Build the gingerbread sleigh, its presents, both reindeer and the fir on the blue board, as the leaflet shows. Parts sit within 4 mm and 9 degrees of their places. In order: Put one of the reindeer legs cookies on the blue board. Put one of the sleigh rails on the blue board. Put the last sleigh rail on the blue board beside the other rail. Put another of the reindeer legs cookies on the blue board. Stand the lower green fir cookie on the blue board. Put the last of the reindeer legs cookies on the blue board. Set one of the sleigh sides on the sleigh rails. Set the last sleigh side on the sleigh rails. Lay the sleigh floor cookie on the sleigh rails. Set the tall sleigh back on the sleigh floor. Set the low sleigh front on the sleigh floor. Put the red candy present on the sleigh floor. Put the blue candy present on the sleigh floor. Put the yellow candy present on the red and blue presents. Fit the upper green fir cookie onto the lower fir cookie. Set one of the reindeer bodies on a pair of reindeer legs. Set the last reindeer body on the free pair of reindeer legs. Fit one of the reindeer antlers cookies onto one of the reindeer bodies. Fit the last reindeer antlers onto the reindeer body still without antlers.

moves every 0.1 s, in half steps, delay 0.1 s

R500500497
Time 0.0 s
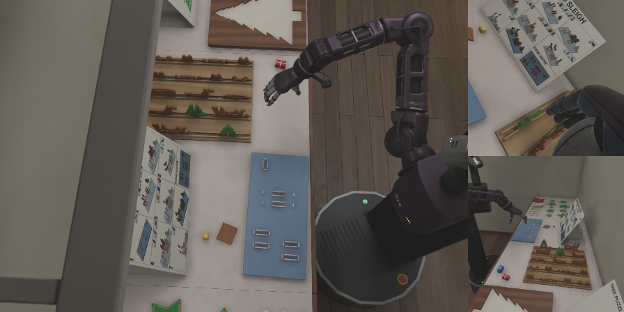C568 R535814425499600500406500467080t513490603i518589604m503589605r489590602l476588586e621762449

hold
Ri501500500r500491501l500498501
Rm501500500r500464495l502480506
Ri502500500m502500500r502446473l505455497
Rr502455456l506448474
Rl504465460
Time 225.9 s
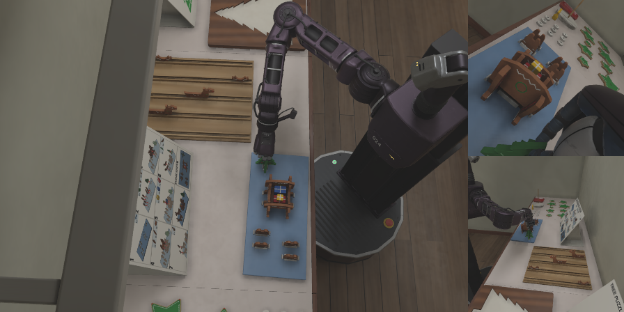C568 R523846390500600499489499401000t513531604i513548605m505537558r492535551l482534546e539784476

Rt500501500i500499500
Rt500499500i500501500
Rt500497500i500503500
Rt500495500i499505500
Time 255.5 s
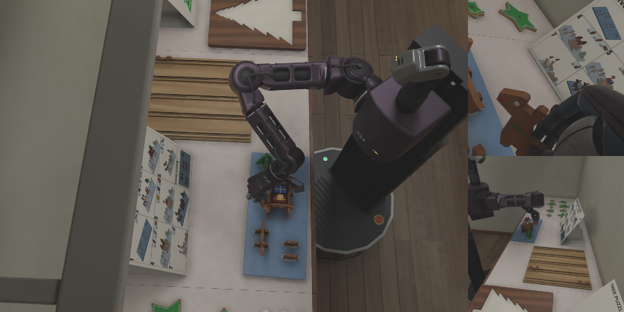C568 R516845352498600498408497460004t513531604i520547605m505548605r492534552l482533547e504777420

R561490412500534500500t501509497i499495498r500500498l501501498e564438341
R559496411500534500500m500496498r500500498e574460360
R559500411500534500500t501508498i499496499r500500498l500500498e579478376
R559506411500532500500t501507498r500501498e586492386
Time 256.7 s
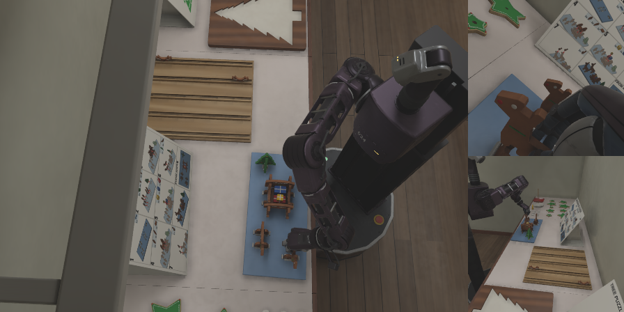C568 R540849314497600500401497510005t512530605i520548605m505548605r492534551l482534546e539766360

Rt501509497m500496498r500501499l500501499
Rt501507498r500501498
R500500503t500505499i499497499m500497499
Rt500504499m500498499
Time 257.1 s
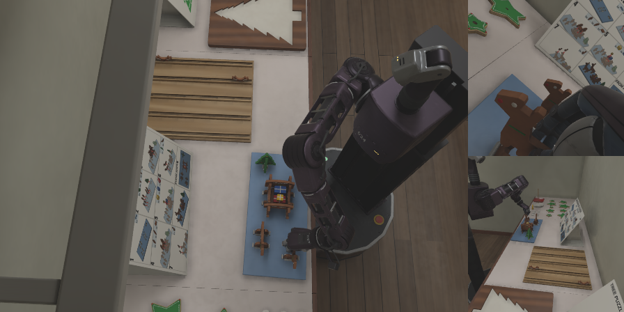C568 R540849314497600499401497510004t513531604i520548606m505548605r492535550l482534545e539766361

Rt500504499i500498499r500500501
Rt500503499m500499499l501499501
Rm500499500r500499502l501499502
Rt500502499i499499500
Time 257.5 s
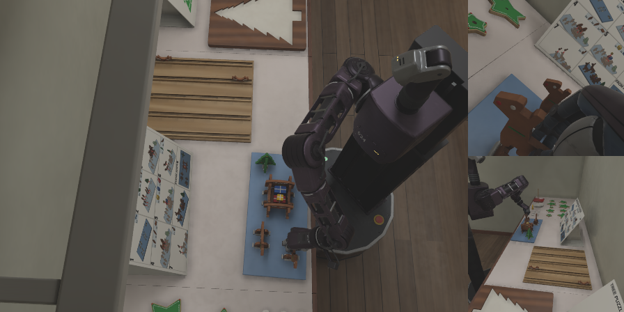C568 R540849314497600499401497510005t512530605i520548605m505548605r492535551l482534546e539766361

R502500501497502500500t501504499i499498500
R500500503496502499500t501505499m500498499
R499500504494502498500e484508510
R499500504493502496500t500503499i500498499
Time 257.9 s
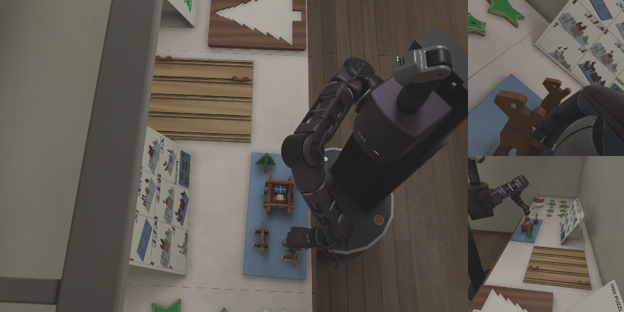C568 R540849315497600498401498511005t513530605i520548606m505548605r492534552l482533547e538766361

R500502503491502498500
R500504500r500500501
R500510500497500500500m500499500l500500501e492514503
R500516500t501505499
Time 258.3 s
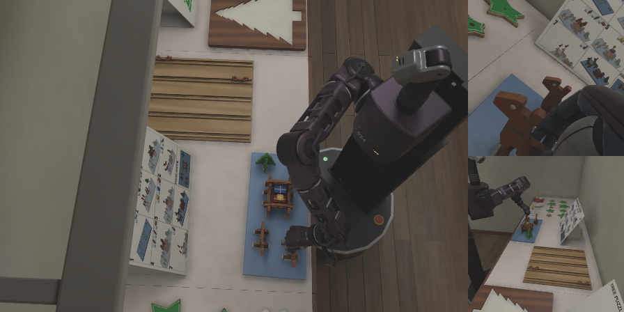C568 R540850315499600493401499512005t512530605i520548605m505548605r492534552l482533547e535767363

R502520501t501506498m500498499
R503520500r500500499l500500499
R503520500t500504499
R502520501t500505499i499497499
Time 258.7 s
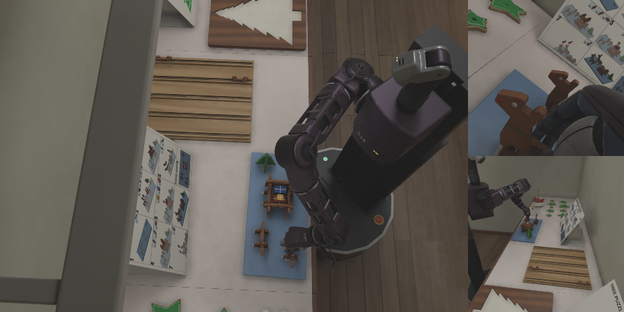C568 R540854315499600493401500512005t513531604i520548606m506548605r492534552l482533547e535771363

R502514501t501507499i499496499m499496499r499501499l500501499
Rt501507498r499501498l500501499
Rt501505498i499497499m500497499
Rt501504499m500498499r500500499
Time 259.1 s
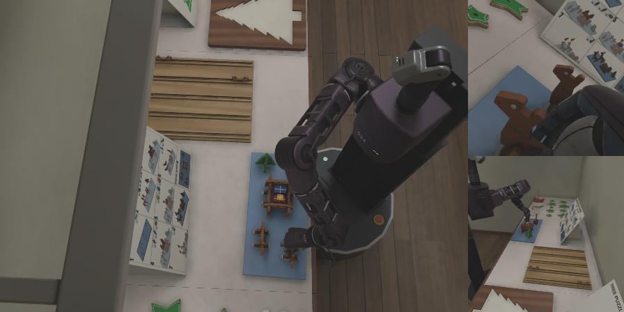C568 R540856315499600493401500512004t513531605i520548606m505548605r491535551l482534546e535773362

R500500500t500503499i500498499
Rm500499499r500500501l500499501
Rt500502500i500499500
Rt500501500i499500500m501500500r499500500l500501500
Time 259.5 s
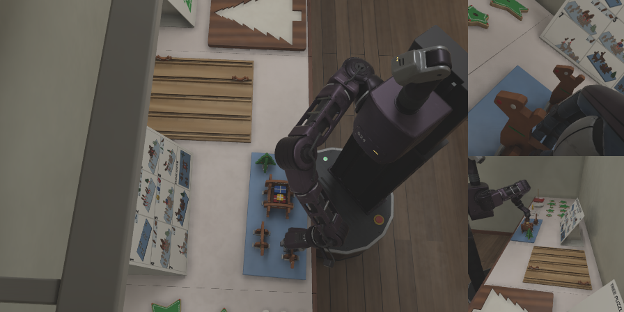C568 R539856315499600493401500512005t513530605i520547605m505548605r491535551l482534546e535773362

Rt500499500i499502500m500502500r500500499l500501499
Rt500496500i500504500m500504501
Rt500493499i500508500m500507500r501500500l500499500
Ri500506500m500505500r500499502l500500501
Rt500497500i500504500r500498503
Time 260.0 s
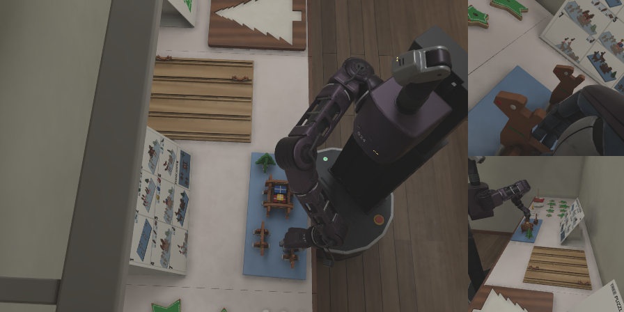C568 R539856315499600493401500512012t512526605i520551605m506552605r492535550l481534546e535773362

Rt500499500l500500501
R503490500r500500502l500500501
R504470501l500500501
R499456507500498500500r500500501l500500501
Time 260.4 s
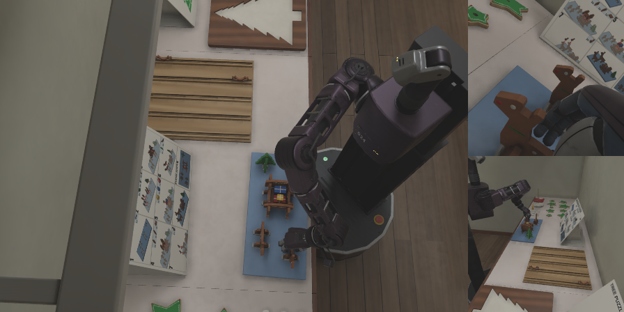C568 R540856315499600493401500512019t512523605i520555605m506555605r492533553l481534547e535772362

R486460522502494501500r500500502l501499502
R469474542503488503500l501499502
R452484564506480505500l501499502
R440490581508474507500e449462564
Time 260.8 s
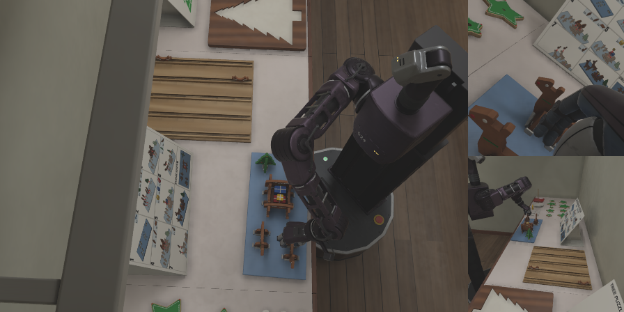C568 R537849319498600494400499507019t512523604i520555605m506555605r492533555l482533549e531766367

R437492588508470507500e451462571
R440494591508470507500e449468583
R443496593509470508500e448480590
R444498595509470508500e453484594
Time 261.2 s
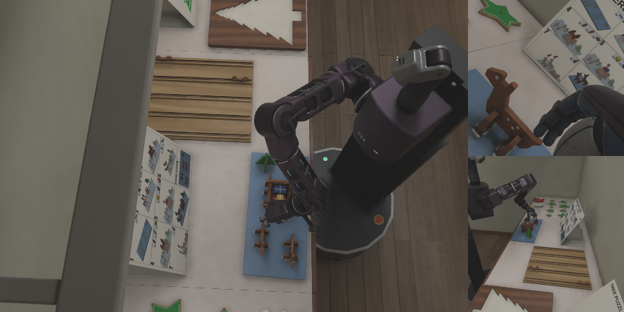C568 R524847337495600498401494487019t512523604i520555605m506555605r492533556l482533550e520759382

R446500596509470508500e461482596
R449500598509470508500e467482604
R454500601509470508500e465502626
R459502602510470506500e463534661
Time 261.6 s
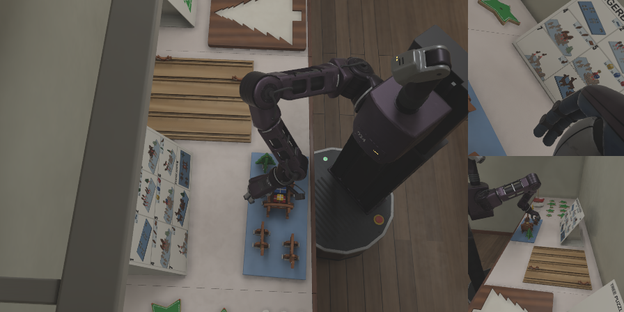C568 R512847357489599502407490465019t512523604i520555605m506555605r492533556l482533550e512755402

R460506603509468505500e475560693
R463508606508468507500e503572707
R469506608508470509500e536578709
R475506608508470509500e569578704
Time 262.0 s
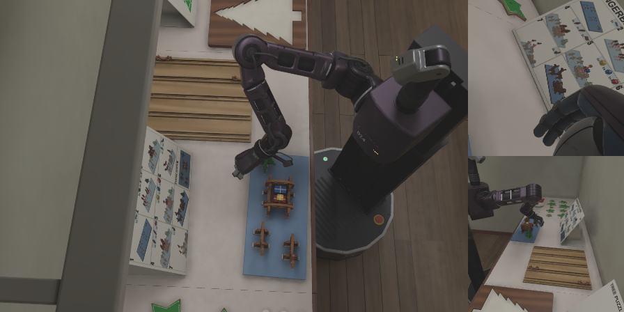C568 R503848378484599505417489445019t512523604i520555605m506555605r492533556l482533550e507765439

R476504607509468508500e602586693
R478504608510468506500
R482504609509468508500e646590643
R486506607508468507500e640562604
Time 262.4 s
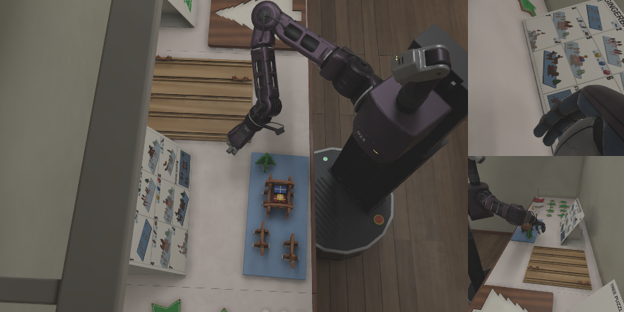C568 R497849401478597507432489427019t512523604i520555605m506555605r492533556l482533550e526782478

R486508613509468508500e621518571
R489506610509468508500e598488549
R494508614509468508500e582464537
R498508609509470508500
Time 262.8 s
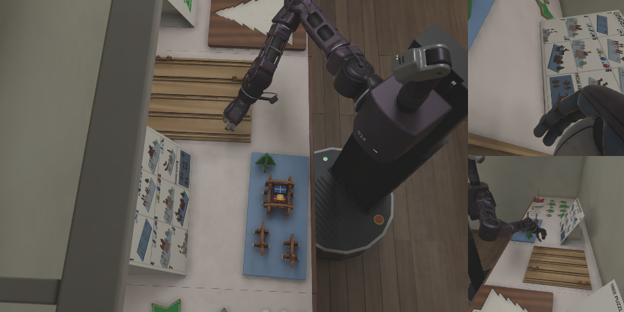C568 R495850424472596505451491413019t512523604i520555605m506555605r492533556l482533550e552789495

R500508601509474508500
R502506589509476508500e546490514
R506508593509474508500
R515510601508470507500
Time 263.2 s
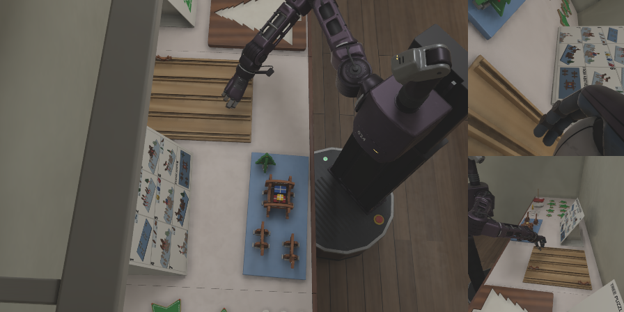C568 R494852446466594506469494405019t512523604i520555605m506555605r492533556l482533550e563780499

R518512604506468505500
R515514598506470505500
R512518577506476505500
R509524556506482502500
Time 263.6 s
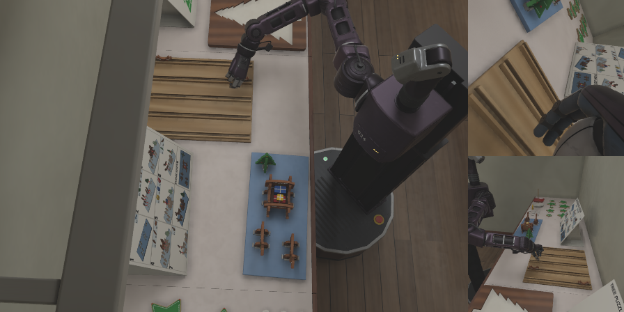C568 R497854467460592501489497401019t512523604i520555605m506555605r492533556l482533550e575791500

R505518531504490501500
R502508510
hold
hold
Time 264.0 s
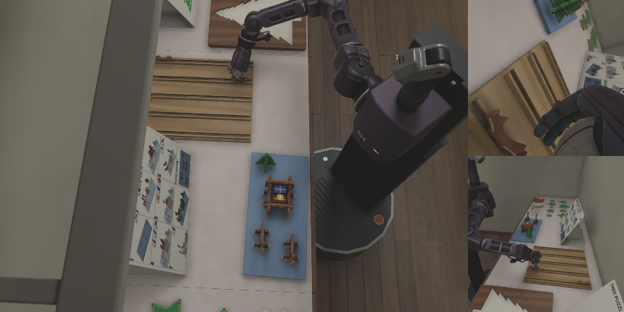C568 R498857475459591500497499400019t512523604i520555605m506555605r492533556l482533550e576794500

hold
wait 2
R498500496
R497500495
hold
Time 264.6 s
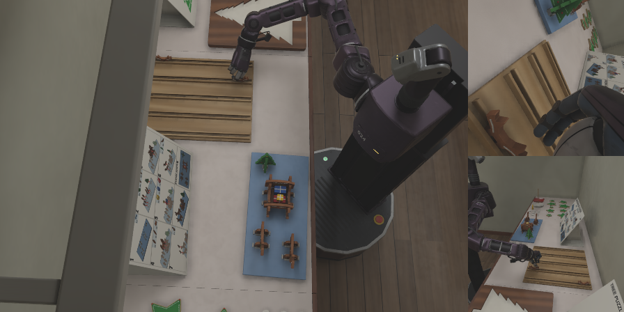C568 R498857475459591500497499400019t512523604i520555605m506555605r492533556l482533550e576794500

hold
hold
R501516498
R502534501
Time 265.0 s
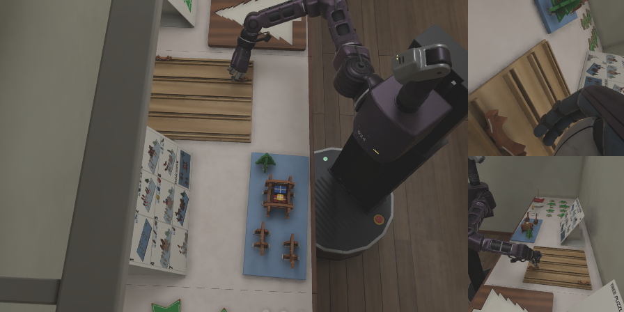C568 R498858475459591500497499400019t512523604i520555605m506555605r492533556l482533550e576794500

R502538501
R500530500
R501518498
hold
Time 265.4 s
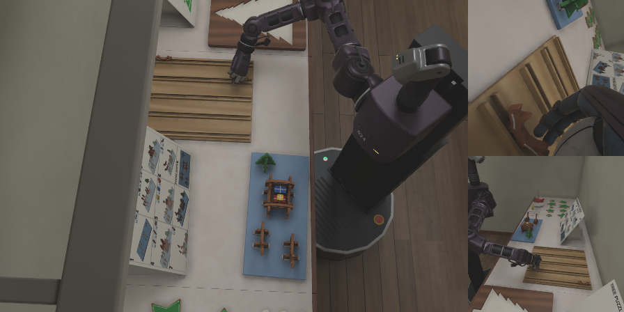C568 R498865475459591500497499400019t512523604i520555605m506555605r492533556l482533550e575798499

hold
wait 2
Rt500505500i500495500m500495500
hold
Rt500505500i500494500
